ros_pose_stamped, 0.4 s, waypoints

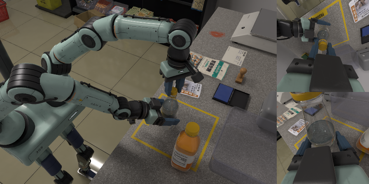R 510 237 82, 60 66 -45, 74 -67 0, 84. L 506 227 225, 0 0 -100, 61 79 0, 30. Camera 668 -279 793, -34 57 -75, 86 51 0
right_pose: {position: {x: 0.5100, y: 0.2371, z: 0.0825}, orientation: {x: -0.780, y: -0.342, z: -0.478, w: 0.213}}
right_gripper: {position: 0.0839}
left_pose: {position: {x: 0.5062, y: 0.2274, z: 0.2247}, orientation: {x: 0.325, y: 0.946, z: 0.000, w: 0.000}}
left_gripper: {position: 0.0303}

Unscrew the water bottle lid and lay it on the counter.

right_pose: {position: {x: 0.5106, y: 0.2369, z: 0.0821}, orientation: {x: -0.781, y: -0.344, z: -0.478, w: 0.210}}
right_gripper: {position: 0.0940}
left_pose: {position: {x: 0.4862, y: 0.2480, z: 0.2364}, orientation: {x: 0.412, y: 0.911, z: 0.000, w: 0.001}}
left_gripper: {position: 0.0002}
